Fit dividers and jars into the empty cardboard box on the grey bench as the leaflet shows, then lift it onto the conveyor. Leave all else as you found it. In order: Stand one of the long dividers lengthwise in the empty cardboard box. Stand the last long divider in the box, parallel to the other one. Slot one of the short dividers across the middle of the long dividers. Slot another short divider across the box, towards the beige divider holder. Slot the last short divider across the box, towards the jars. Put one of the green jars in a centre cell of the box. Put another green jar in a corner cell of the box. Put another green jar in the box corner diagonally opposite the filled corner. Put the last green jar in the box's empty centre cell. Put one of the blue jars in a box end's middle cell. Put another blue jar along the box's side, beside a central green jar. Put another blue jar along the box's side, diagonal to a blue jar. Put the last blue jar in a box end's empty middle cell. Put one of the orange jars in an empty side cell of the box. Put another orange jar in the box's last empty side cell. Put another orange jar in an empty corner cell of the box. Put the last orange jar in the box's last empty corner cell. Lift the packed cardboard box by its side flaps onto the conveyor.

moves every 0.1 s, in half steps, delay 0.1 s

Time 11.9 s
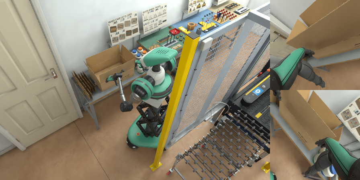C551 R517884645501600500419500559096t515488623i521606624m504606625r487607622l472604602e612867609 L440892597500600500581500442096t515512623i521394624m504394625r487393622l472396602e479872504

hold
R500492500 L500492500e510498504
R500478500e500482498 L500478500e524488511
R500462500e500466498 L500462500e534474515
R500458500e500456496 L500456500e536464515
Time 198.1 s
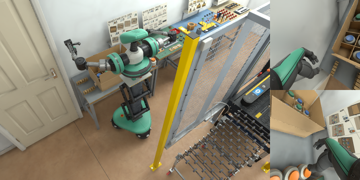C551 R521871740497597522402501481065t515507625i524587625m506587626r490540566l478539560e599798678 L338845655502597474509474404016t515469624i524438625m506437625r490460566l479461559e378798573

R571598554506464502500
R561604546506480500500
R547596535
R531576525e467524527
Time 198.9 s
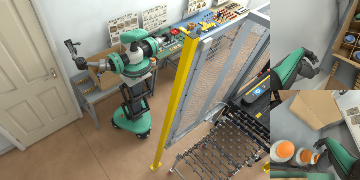C551 R535899752491597524406500466065t515507625i524587625m506587626r490540566l478539560e588807688 L338845655502597474509474404016t515469624i524438625m506437625r490460566l479461559e378797573

R500498500
hold
R500502500
R498514500500498500500
R498530500
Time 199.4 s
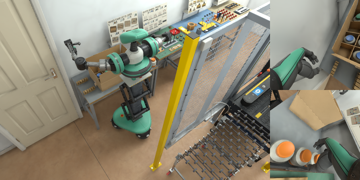C551 R535901752491597524406500465065t515507625i524587625m506587626r490540566l478539560e588807688 L338845655502597474509474404016t515469624i524438625m506437625r490460566l479461559e378797573

R498540500
R498544500t500501500i500498500m500498500
R498538500t500504500i500496500m500496500
R500530500
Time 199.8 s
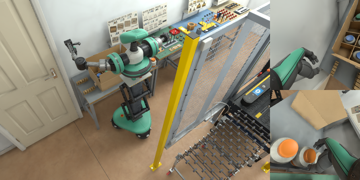C551 R534909752491597524406500465062t515508625i524585625m506585626r490540566l478539560e584812690 L338845655502597474509474404016t515469624i524438625m506437625r490460566l479461559e378797573

R500518500t500501500i500499500m500499500
Rt500508499i499496500m500495499r500500498l501500498
Rt500499500i500499500m500499500r499500500l501500500
Rt500507500i500495500m500495500r500500499l500500499
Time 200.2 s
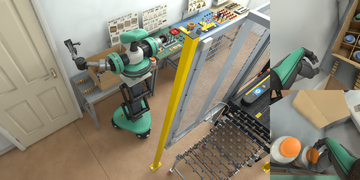C551 R534911752491597524406500465053t515513624i523581625m506581625r490540565l479539559e583813690 L338845655502597474509474404016t515469624i524438625m506437625r490460566l479461559e378797573

Rt500514499i500492500m500492499r500500497l500500498
Rt501523496i499488498m500488497
Rt501522496i499489498r500500497l501501497
Rt502523495i499487498m500487497r500500497
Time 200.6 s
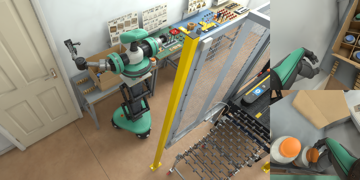C551 R534911752491597524406500465048t515515624i524579625m506578625r490540562l479540557e583813690 L338845655502597474509474404016t515469624i524438625m506437625r490460566l479461559e378797573

R500486500l501501498
R500470498r500500497l500500498
R496450498l500500498
R494440494r500501497l500500498
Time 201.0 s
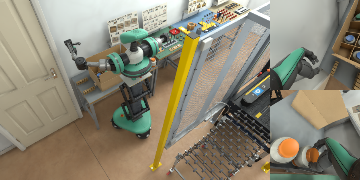C551 R534906752491597524406500465048t516515624i524578625m507578625r490540559l479540554e586810689 L338845656502597474509474404016t515469624i524438625m506437625r490460566l479461559e378797573

R494442494
R496454496l500501498
R496472498
Rr499501499
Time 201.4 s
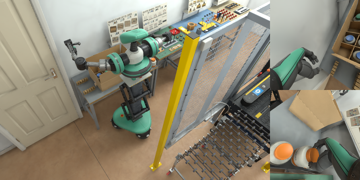C551 R533896751491596525406500465048t516515624i524578625m507578625r490541557l478541552e590806687 L338845655502597474509474404016t515469624i524438625m506437625r490460566l479461559e378797573

hold
R500498500
R500496498r500501499l500501499
R496476496
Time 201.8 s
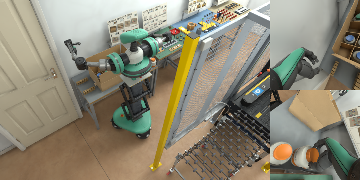C551 R533896751491597524406500465048t516515624i524578625m507578625r490542556l478542551e590806687 L338845656502597474509474404016t515469624i524438625m506437625r490460566l479461559e378797573

R490448494
R478412487
R466386483498500502500
R457370479
